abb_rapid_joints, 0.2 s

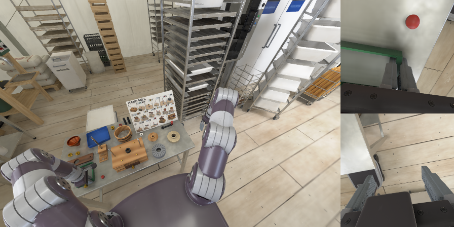R joints 43 45 18 80 0 37 -43, 398 -503 165, 0 0 -100, 0 -100 0, 94. L joints 31 57 28 81 1 14 62, 400 392 19, 0 0 -100, -100 -7 0, 9. Torso joints 808. Base. Camera 17 -31 883, 63 -27 -73, -39 -92 0
T_ROB_R: MoveAbsJ [43.1,45.0,18.0,79.9,0.0,37.2,-43.1], vmax, fine, tool0;
T_ROB_R: g_MoveTo 94.0;
T_ROB_L: MoveAbsJ [31.1,56.8,28.4,80.5,1.0,14.1,62.2], vmax, fine, tool0;
T_ROB_L: g_MoveTo 9.0;
Set_torso [807.5];
Set_base [0.0,0.0,0.0];

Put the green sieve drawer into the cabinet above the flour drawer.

T_ROB_R: MoveAbsJ [43.1,45.0,18.0,80.0,0.1,37.1,-43.2], vmax, fine, tool0;
T_ROB_L: MoveAbsJ [31.2,52.7,28.9,83.7,1.1,14.4,62.0], vmax, fine, tool0;
T_ROB_L: g_MoveTo 0.0;
